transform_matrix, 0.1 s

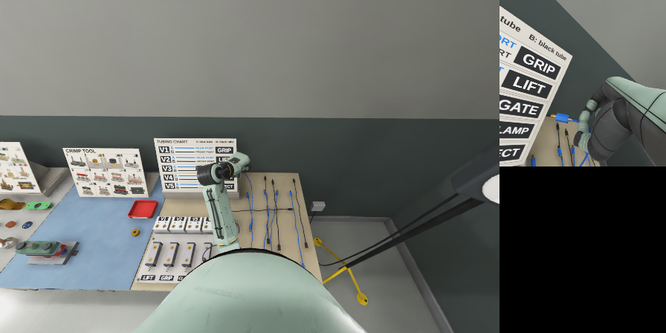R 628 40 278, 24 -20 -95, 81 -49 31, 0, tips 23 46 129, 25 62 131, 8 54 76, -13 51 67. Base. Head 0 49. Camera 108 0 903, 66 0 -75, 0 -100 0
matrix: 0.530 0.812 0.245 0.628 0.847 -0.492 -0.201 0.040 -0.043 0.314 -0.948 0.278; gripper: 0.000; thumb: 0.023 0.046 0.129; index: 0.025 0.062 0.131; middle: 0.008 0.054 0.076; ring: -0.013 0.051 0.067
base: 0.000 0.000 0.000
head: 0.001 0.851

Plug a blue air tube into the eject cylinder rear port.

matrix: 0.428 0.869 0.247 0.611 0.893 -0.365 -0.264 0.044 -0.139 0.333 -0.933 0.301; thumb: 0.026 0.070 0.113; index: 0.030 0.040 0.114; ring: -0.013 0.052 0.067
